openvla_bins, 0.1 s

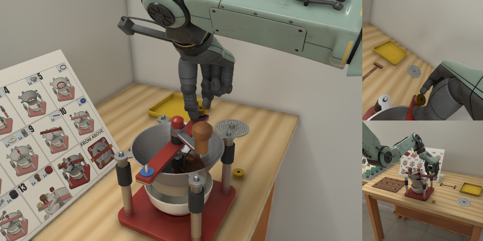R 40 -29 636, 1 87 50, 53 -43 74, 18, tips 19 30 148, 20 82 150, 8 53 89, -14 48 80. Base. Camera 482, -2 -87 -50

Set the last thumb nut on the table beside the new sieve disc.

128 128 128 129 145 140 40 128 128 128 128 128 128 128 128 128 128 128 128 128 128 128
